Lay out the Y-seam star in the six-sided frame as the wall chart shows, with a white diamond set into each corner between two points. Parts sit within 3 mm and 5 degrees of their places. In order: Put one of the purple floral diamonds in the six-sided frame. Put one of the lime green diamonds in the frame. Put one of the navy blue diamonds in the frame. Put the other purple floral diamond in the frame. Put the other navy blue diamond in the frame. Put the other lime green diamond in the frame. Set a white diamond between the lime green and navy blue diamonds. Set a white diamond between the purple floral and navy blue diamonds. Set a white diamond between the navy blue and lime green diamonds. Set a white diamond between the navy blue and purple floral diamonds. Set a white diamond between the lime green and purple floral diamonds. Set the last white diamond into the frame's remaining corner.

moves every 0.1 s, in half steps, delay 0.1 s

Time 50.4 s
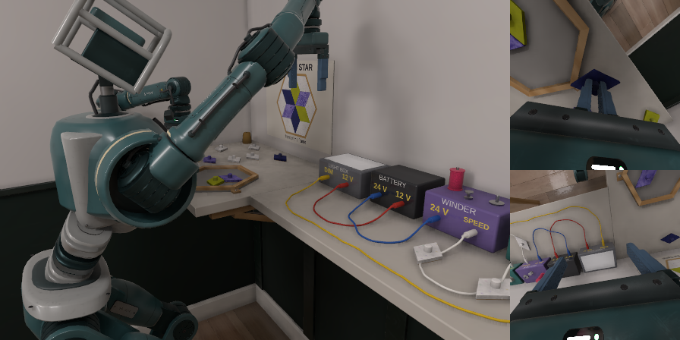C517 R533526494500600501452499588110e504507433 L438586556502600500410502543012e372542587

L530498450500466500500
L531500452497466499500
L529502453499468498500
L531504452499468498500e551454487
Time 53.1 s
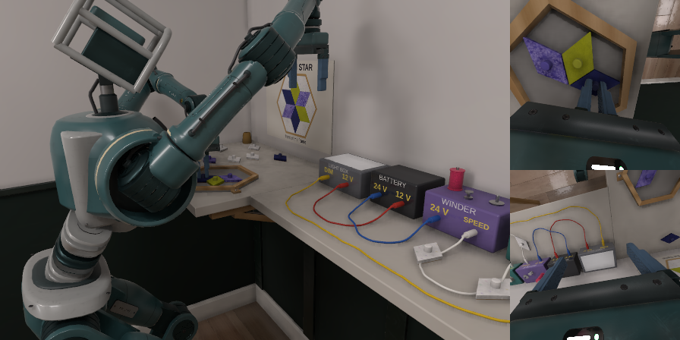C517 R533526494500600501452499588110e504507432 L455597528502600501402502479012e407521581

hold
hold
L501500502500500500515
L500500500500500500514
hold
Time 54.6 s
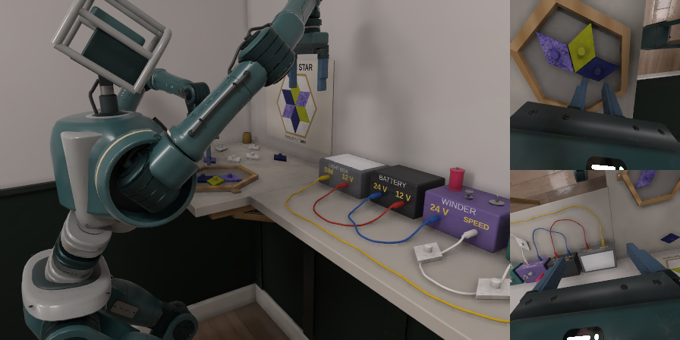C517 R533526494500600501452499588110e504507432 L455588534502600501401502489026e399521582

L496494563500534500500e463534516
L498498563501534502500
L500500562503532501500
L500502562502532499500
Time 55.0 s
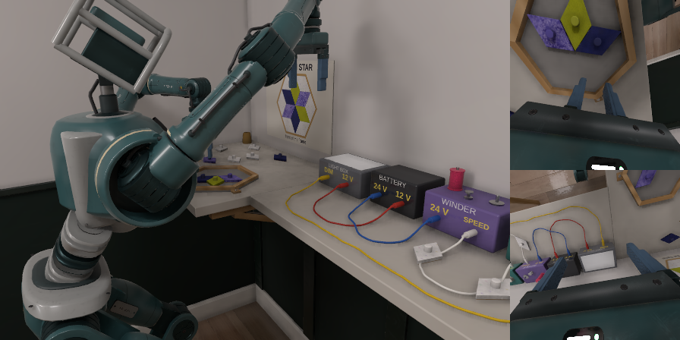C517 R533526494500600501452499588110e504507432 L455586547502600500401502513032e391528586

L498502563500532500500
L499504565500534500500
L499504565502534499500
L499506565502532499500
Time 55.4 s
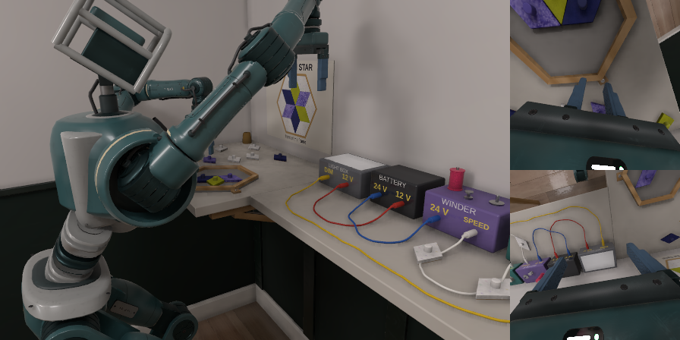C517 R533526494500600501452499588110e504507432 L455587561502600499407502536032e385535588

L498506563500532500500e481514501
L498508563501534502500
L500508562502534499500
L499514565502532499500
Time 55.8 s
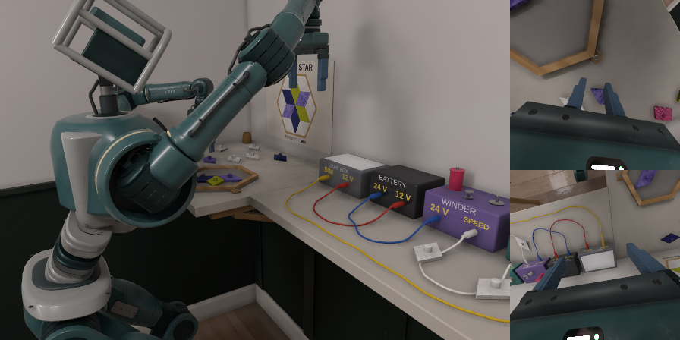C517 R533526494500600501452499588110e504507432 L454588574502600499418502557032e381539588

L498520563500532500500
L498532552500528500500
L501542540502520499500
L500538522502512499500
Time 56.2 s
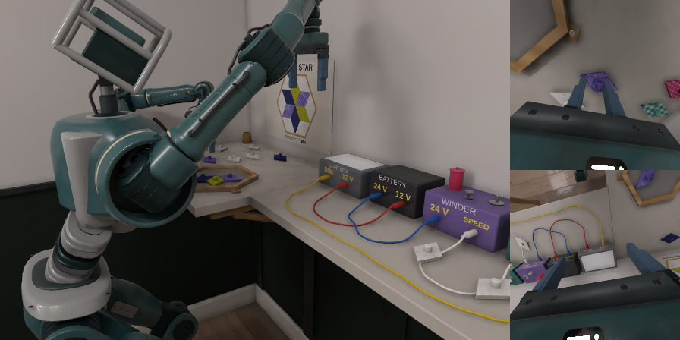C517 R533526494500600501452499588110e504507432 L454593587502600498433503575032e379543589

L498528507
L500514500
L500506500
L502502499
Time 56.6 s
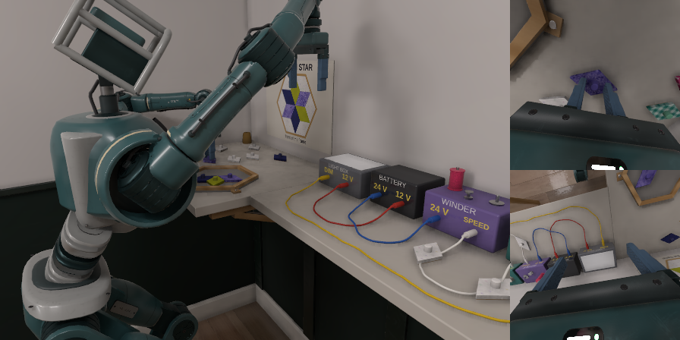C517 R533526494500600501452499588110e504507432 L454599590502600499438502578032e378545589

L500502500
hold
hold
hold
L500500500500500500495
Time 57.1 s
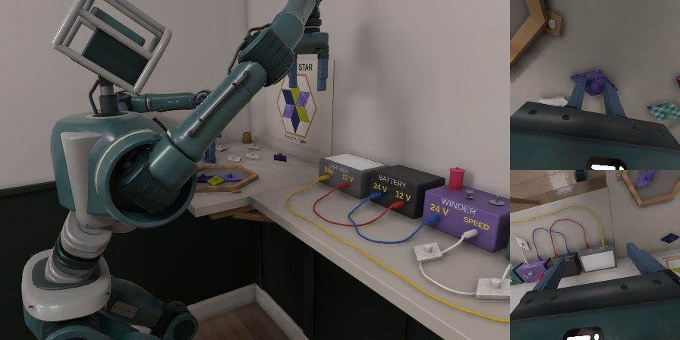C517 R533526494500600501452499588110e504507432 L454599590502600499437502578032e378545589

hold
hold
L500500500500500500495
hold
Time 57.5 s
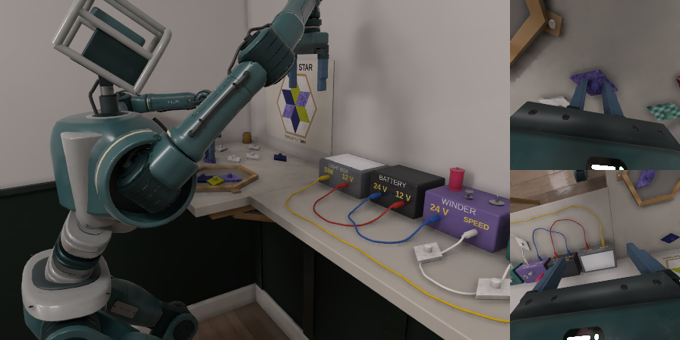C517 R533526494500600501452499588110e504507432 L454599590502600499437502578023e378545589

L500500500500500500495
hold
L500500500500500500495
hold
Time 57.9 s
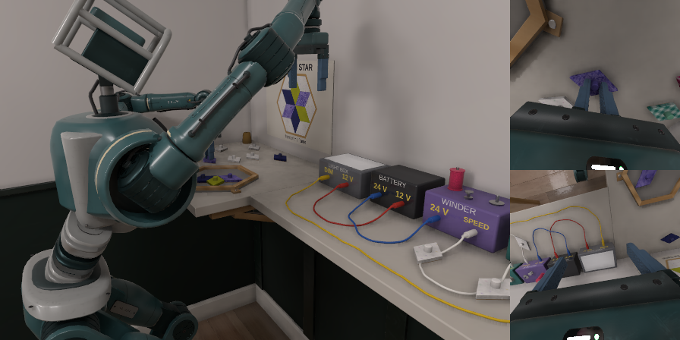C517 R533526494500600501452499588110e504507432 L454599590502600499437502578014e378545589

L500500500500500500496
hold
L500500500500500500496
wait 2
L500490500
L501476497
L502458489500498500500
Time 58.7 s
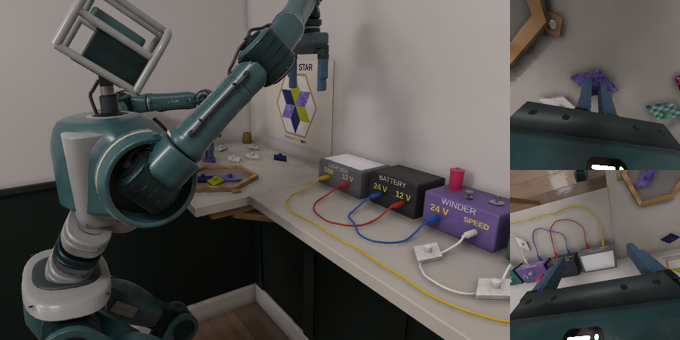C517 R533526494500600501452499588110e504507432 L454598590502600499437502578012e378545589

L503446473501494502500e507476497
L503452445501486502500e511470496
L503464419500480500500e513470495
L503480407498478501500
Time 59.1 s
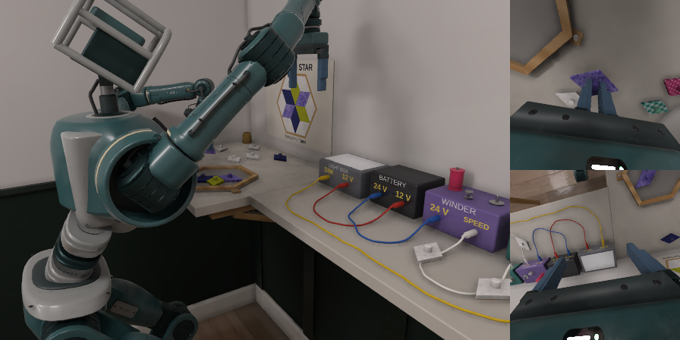C517 R533526494500600501452499588110e504507432 L455588582502600500432502573012e380541589

L504488404498478501500
L505496402498478501500
L505498402499476498500
L503504402499476498500e539464489
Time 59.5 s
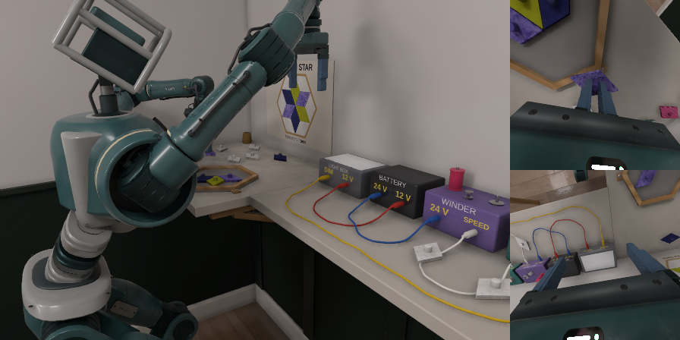C517 R533526494500600501452499588110e504507432 L456586561502600500421501561012e385535588

L504510404498478501500e544460487
L503524419498482501500e546468487
L503536441498486501500
L501536470497492499500
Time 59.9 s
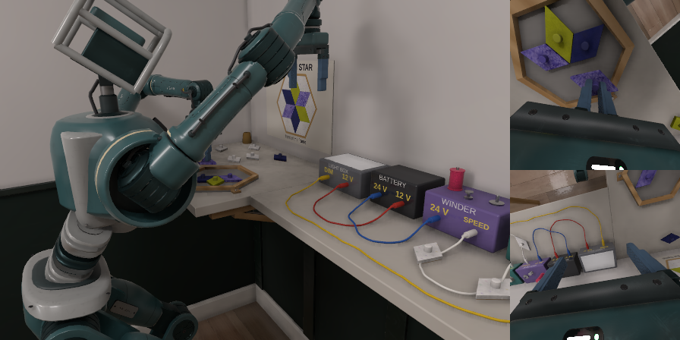C517 R533526494500600501452499588110e504507432 L456589543502600500413501549012e395528585

L500528489
L499516498
L500508500
L501502502
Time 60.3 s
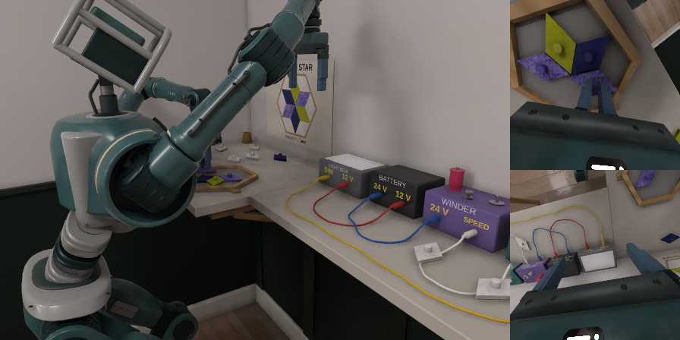C517 R533526494500600501452499588110e504507432 L456594540502600499412502547012e398528585

hold
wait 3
L500502500
L500506500
L500512500
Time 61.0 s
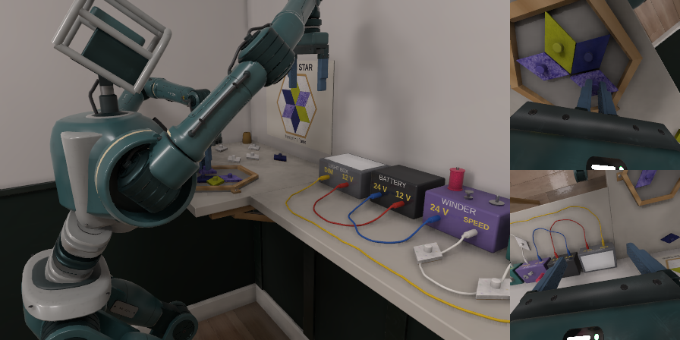C517 R533526494500600501452499588110e504507432 L457595541502600499412502547012e398528586

L501514502
L499512503
L498508501500498500500
hold
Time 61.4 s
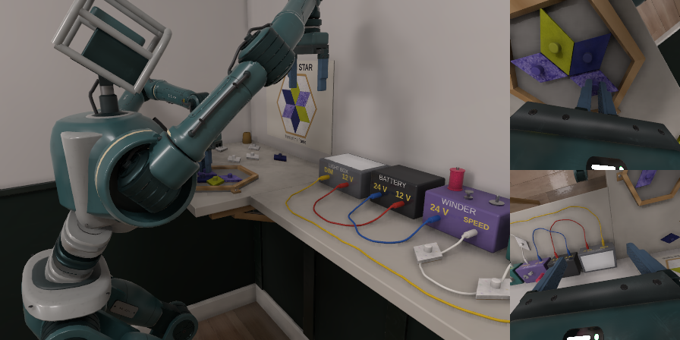C517 R533526494500600501452499588110e504507432 L456597541502600499412502547012e398530586

L500502500
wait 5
L502500499
hold
L502500499500502500500
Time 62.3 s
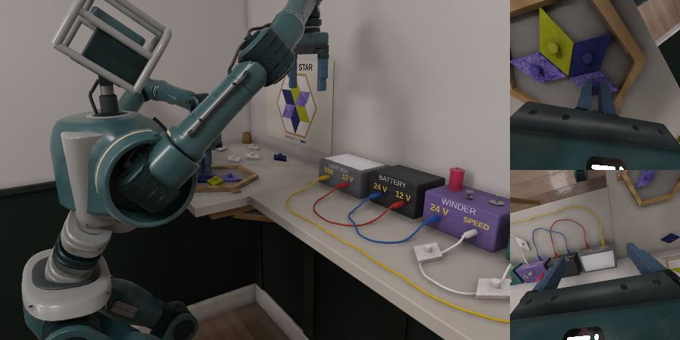C517 R533526494500600501452499588110e504507432 L457598541502600499411502546012e398530586

L499500498
hold
hold
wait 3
L501500502500500500514
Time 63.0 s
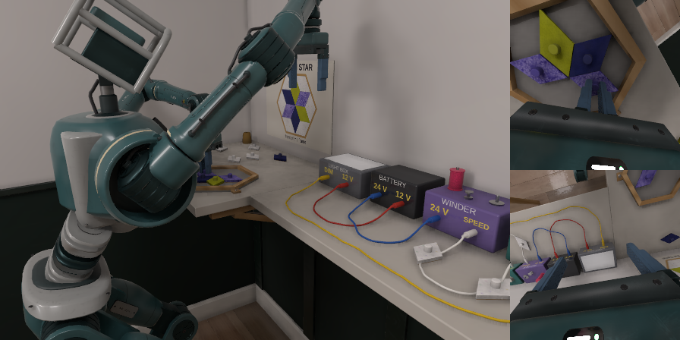C517 R533526494500600501452499588110e504507432 L457598540502600499412502547012e398530586

hold
L500500500
hold
hold
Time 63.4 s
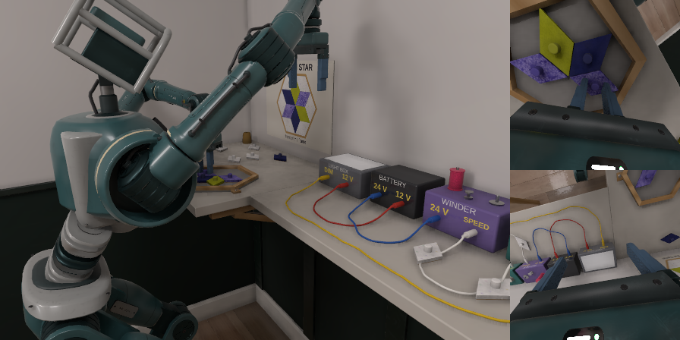C517 R533526494500600501452499588110e504507432 L457598541502600499412502547026e398530586

hold
L500490500
L503478501
L512462508502502499500
L527454520502504499506e503480490
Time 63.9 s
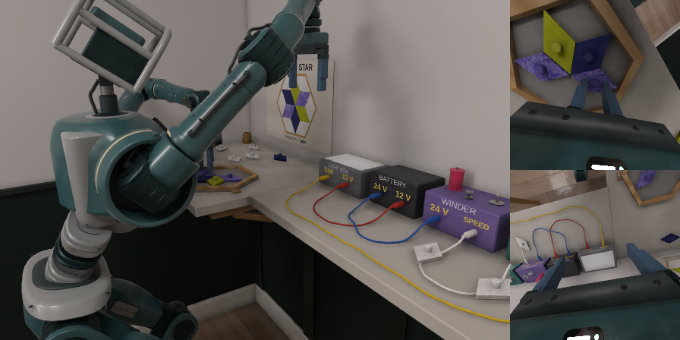C517 R533526494500600501452499588110e504507432 L457595541502600500412502547026e398529586

L548458535503508497500e512482491
L564472548503510497500e524492495
L573486556505512496500e535498495
L579494560505514496500e538500494
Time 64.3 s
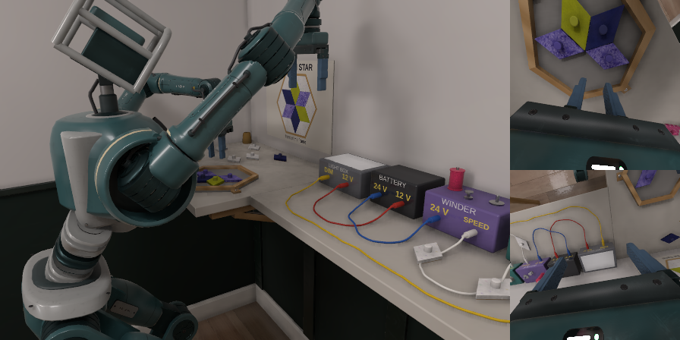C517 R533526494500600501452499588110e504507432 L468587549504600501415503552032e400526584

L577498561505514496500e540502493
L577500561507512495500e542504492
L576502559507512495500e544506492
L576504559505514496500e546508491
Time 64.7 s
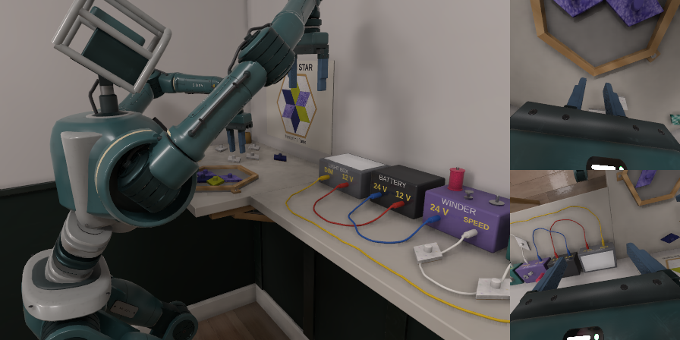C517 R533526494500600501452499588110e504507432 L484586562507600505420503560032e409527583

L576506559504514494500e547508488
L577506556506512493500
L577508556507512495500
L578510558507514495500
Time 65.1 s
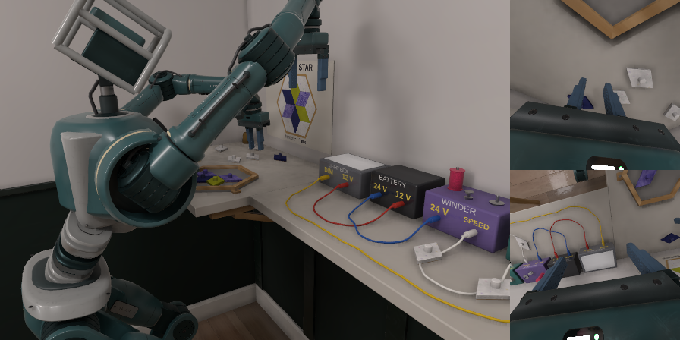C517 R533526494500600501452499588110e504507432 L500587575510599507426503568032e419528581

L578516558506514493500
L573522558504512494500
L561534547505510496500
L545542534
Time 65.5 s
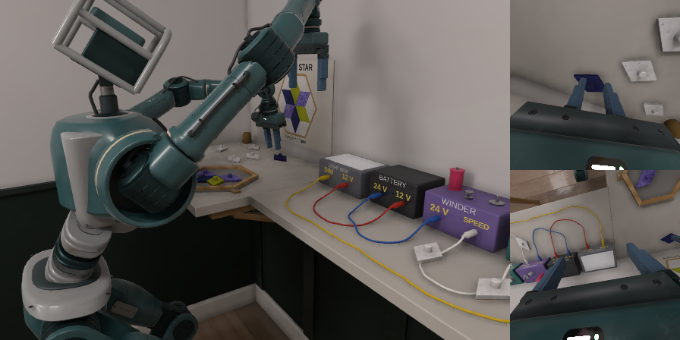C517 R533526494500600501452499588110e504507432 L516591587514599509433503574032e432534577

L524538517503504497500
L508528505
L503516501
L502508499
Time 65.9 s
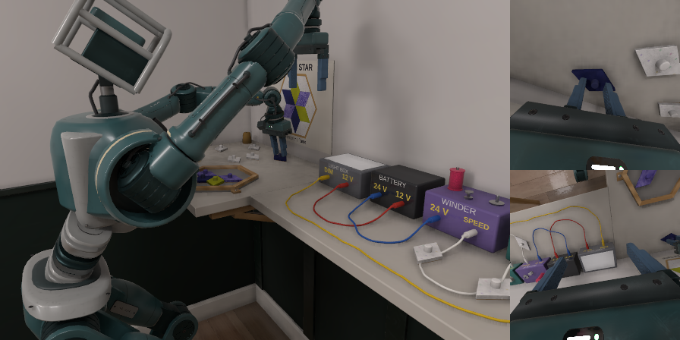C517 R533526494500600501452499588110e504507432 L520598591515598510435502576032e438539575

hold
hold
hold
L500502500500500500495
hold
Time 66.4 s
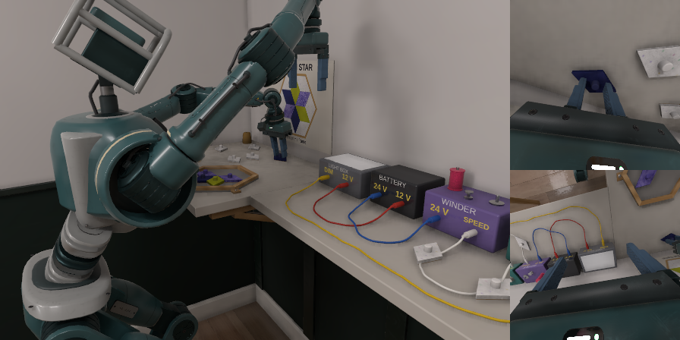C517 R533526494500600501452499588110e504507432 L521599590515598510435502576032e438539575

hold
hold
hold
L500500500500500500495
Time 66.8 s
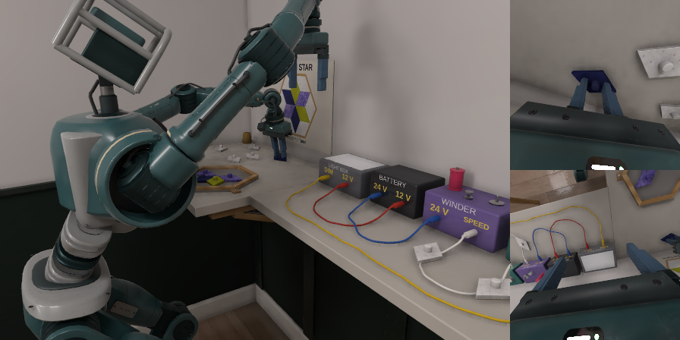C517 R533526494500600501452499588110e504507433 L521599591515598510435502576027e438539575

hold
L500500500500500500495
hold
L500500500500500500495
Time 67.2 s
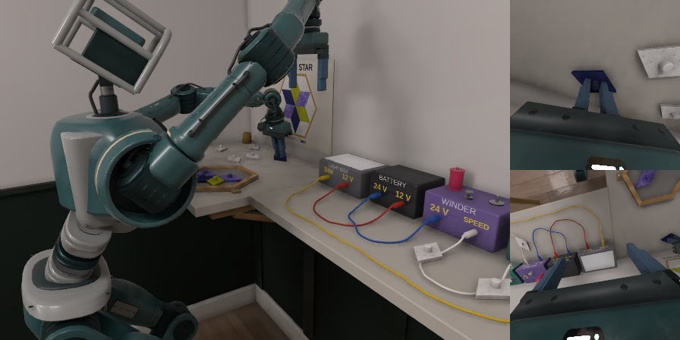C517 R533526494500600501452499588110e504507432 L521599591515598510435502576017e438539575

hold
L500500500500500500496
hold
L500500500500500500496
L500492500
L497480499
